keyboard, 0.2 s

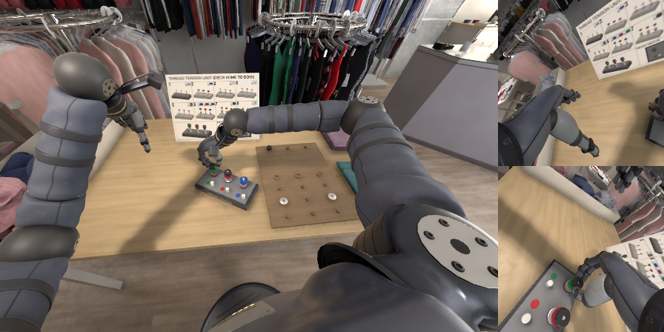R -133 449 414, 1 100 0, -93 1 38, 18, tips 15 31 124, 23 65 124, 6 62 124, -10 42 56, -22 42 51. L -305 301 391, 0 100 0, 47 0 -88, 96, tips 15 12 123, 21 -106 124, 4 -106 125, -13 -107 122, -28 -104 102. Base. Camera 539, 0 74 67, 100 0 0

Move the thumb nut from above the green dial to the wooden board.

R> d1 q17 x15 thumb 1 2 -1 index -1 -1 -1 middle 0 -1 0 ring 0 2 -1
